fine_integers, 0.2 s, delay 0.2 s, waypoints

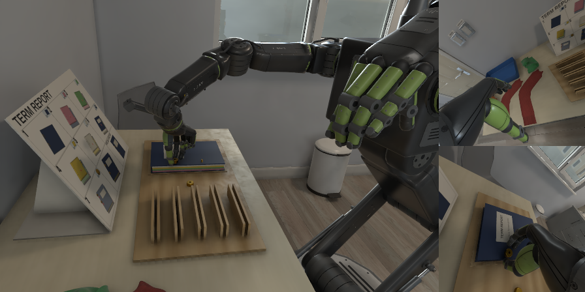R 548 -223 52, 1 0 -100, -65 -76 -1, 28, tips 15 25 124, 24 68 125, 6 68 125, -10 40 66, -22 39 59. L 443 299 341, 0 0 -100, -100 0 0, 96, tips 15 12 123, 21 -106 124, 4 -106 125, -13 -107 122, -28 -104 102. Base. Camera 760 540 466, -38 -82 -43, -92 39 6
54789,-22293,5169,-29422,10832,-148,2800,1501,2527,12413,2355,6829,12548,608,6825,12507,-986,4034,6587,-2161,3928,5921,44287,29872,34123,22191,-22188,-3,9600,1502,1197,12309,2111,-10565,12424,400,-10618,12530,-1255,-10692,12154,-2815,-10436,10223,0,0,0

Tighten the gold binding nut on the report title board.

54789,-22293,5169,-31180,-3633,-88,2789,1488,2511,12411,2352,6825,12550,606,6833,12504,-987,4039,6618,-2142,3928,5923,44239,29840,34157,22207,-22201,-2,9600,1500,1196,12309,2112,-10564,12424,400,-10618,12530,-1256,-10692,12154,-2815,-10435,10223,-47,-11,-2
